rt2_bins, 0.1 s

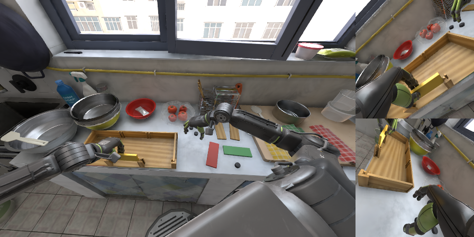R 417 -281 93, 0 1 -100, 83 56 0, 73, tips 15 3 125, 24 91 125, 6 90 125, -10 40 66, -21 39 60. L 450 95 109, 2 -2 -100, -87 49 -3, 3, tips 15 -37 124, 23 -55 125, 6 -55 125, -10 -43 56, -22 -42 51. Base. Head -25 45. Camera 96 -35 612, 64 -30 -71, -42 -91 0

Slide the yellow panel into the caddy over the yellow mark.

0 128 128 128 128 128 128 61 128 128 128 128 128 128 128 128 128 128 128 128 128 128 128 128 128 127 128 128 128 255 128 128 128 128 128 128 128 128 128 128 128 128 128 128 128 128 128 128 128 128
